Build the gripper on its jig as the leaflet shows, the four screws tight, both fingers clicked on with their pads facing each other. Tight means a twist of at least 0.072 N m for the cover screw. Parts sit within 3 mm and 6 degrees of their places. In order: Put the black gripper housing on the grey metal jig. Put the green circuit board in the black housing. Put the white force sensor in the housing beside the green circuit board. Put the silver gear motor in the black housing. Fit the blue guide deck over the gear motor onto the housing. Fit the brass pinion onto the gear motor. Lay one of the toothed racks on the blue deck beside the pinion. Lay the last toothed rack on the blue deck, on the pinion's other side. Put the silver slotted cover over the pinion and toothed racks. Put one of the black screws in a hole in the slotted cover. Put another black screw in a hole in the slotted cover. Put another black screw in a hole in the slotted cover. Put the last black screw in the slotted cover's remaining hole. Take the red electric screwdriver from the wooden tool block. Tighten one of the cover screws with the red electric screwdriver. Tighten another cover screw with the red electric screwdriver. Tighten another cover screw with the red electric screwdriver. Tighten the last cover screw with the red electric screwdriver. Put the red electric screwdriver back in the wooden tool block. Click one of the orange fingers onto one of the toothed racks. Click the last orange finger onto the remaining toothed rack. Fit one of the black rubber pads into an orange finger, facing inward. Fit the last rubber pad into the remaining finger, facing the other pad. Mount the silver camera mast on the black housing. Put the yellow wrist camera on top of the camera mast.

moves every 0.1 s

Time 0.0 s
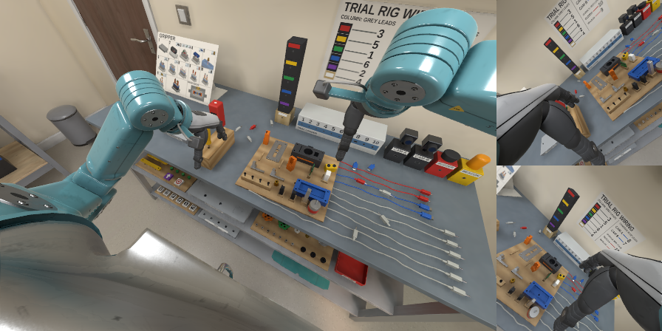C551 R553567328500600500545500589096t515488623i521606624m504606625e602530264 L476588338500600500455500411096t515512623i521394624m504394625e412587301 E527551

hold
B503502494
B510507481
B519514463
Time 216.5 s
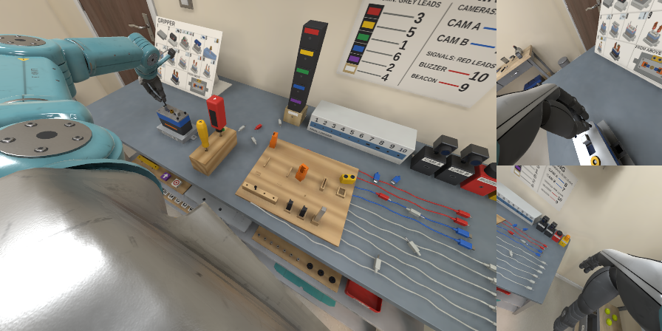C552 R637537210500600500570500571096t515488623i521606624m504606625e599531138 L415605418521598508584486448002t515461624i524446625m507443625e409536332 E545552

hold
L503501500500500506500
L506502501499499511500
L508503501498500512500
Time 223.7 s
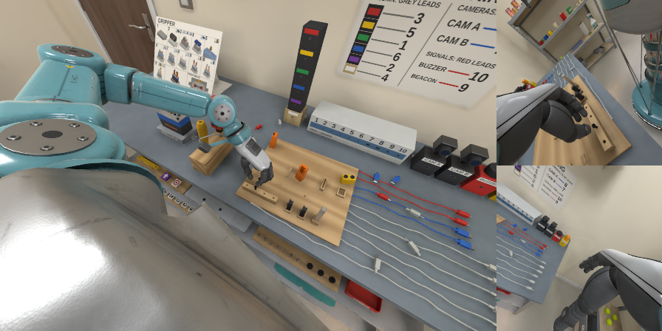C552 R637537210500600500570500571096t515488623i521606624m504606625e599531138 L506616330500600500412500548014t515468624i524439625m507438625e419543339 E545552

L500507500
L500503500500500500500
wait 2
L500500499
hold
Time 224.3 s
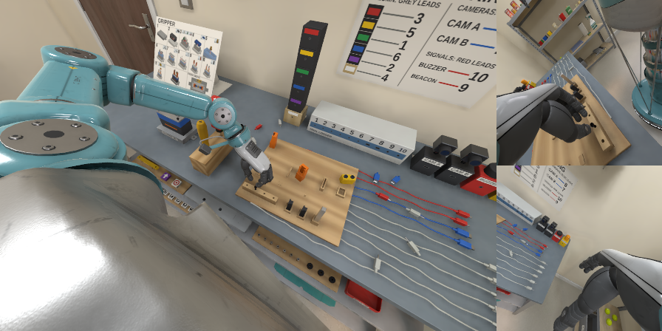C552 R637537210500600500570500571096t515488623i521606624m504606625e599531138 L506618330500600500412500548014t515468624i524439625m507438625e420544339 E545552

hold
hold
L500506500
L500512500
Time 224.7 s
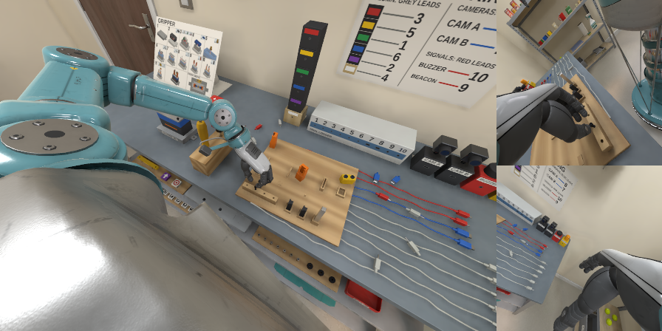C552 R637537210500600500570500571096t515488623i521606624m504606625e599531138 L506619330500600500412500548014t515468624i524439625m507438625e420544339 E545552

L500515499500501500500
L500514500
L500512500
L500509500
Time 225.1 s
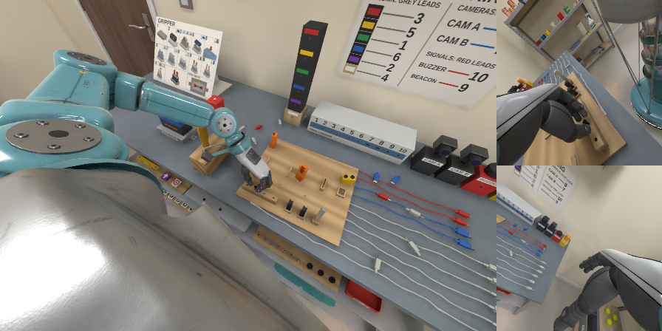C552 R637537210500600500570500571096t515488623i521606624m504606625e599531138 L506625330500600500413500549014t515468624i524439625m507438625e422546340 E545552

L500505500
hold
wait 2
Lt500495500i500505500m500504501
hold
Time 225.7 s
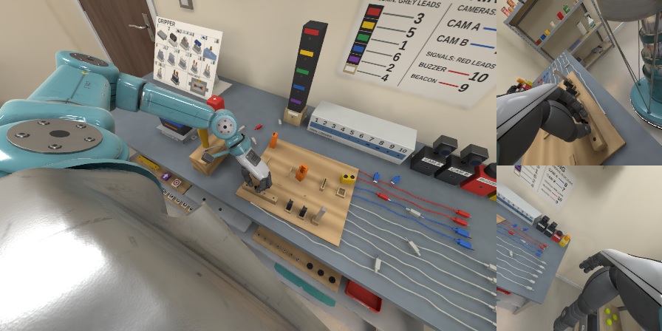C552 R637537210500600500570500571096t515488623i521606624m504606625e599531138 L506626330500600500413500549013t515467624i524440625m507439625e422547340 E545552

Lt500495500i500505500m499505500
Lt500495500i500505500m499506500
Lt500496500i500505500m500506500
Li500505500m500505500
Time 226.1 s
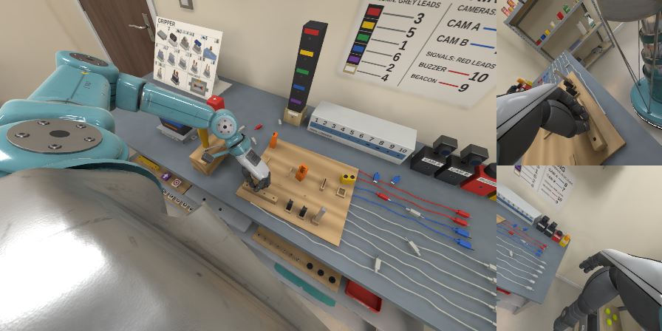C552 R637537210500600500570500571096t515488623i521606624m504606625e599531138 L506626330500600500413500549001t515462625i524446626m506446626e422546340 E545552

Lt500498499i499501499m500500499
Li499500499
hold
Lm500501499
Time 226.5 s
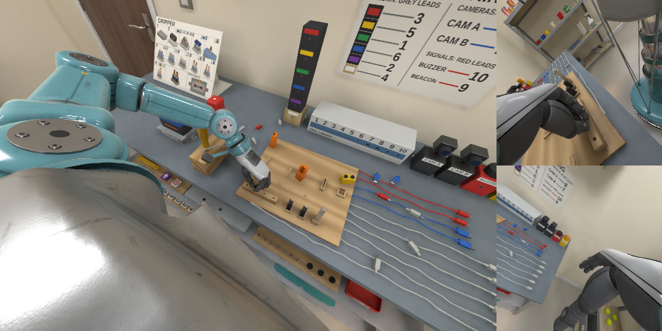C552 R637537210500600500570500571096t515488623i521606624m504606625e599531138 L506626330500600500413500549002t515462624i524446625m506445625e422546340 E545552

hold
hold
L500499500
L500498500
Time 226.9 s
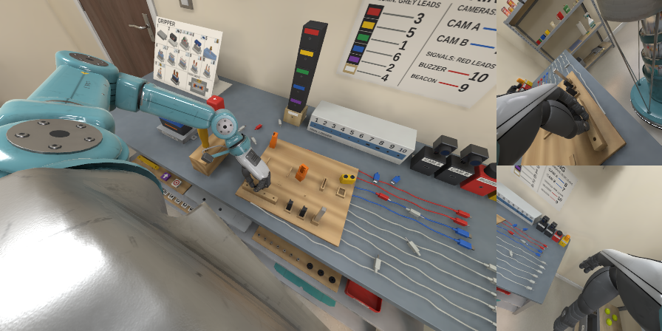C552 R637537210500600500570500571096t515488623i521606624m504606625e599531138 L506626330500600500413500549002t515462624i524446625m506445625e422546340 E545552

L500496500
L500494500
L500493500
L500492500
